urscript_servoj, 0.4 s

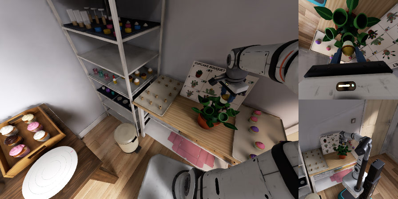R joints 2 -3 114 -20 59 68, 473 -76 273, 17 -29 -94, 87 49 1, 42. Torso joints 391. Base. Camera -2 177 641, 64 23 -74, 34 -94 0
servoj([0.0274, -0.0532, 1.9971, -0.3423, 1.0327, 1.1875])
rq_move(157)
set_torso([0.391])
set_base([0.000, 0.000, 0.0000])

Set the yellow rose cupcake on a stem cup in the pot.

servoj([0.0212, -0.0427, 2.0239, -0.3440, 1.0000, 1.2033])
rq_move(180)
set_base([0.000, 0.000, -0.0001])
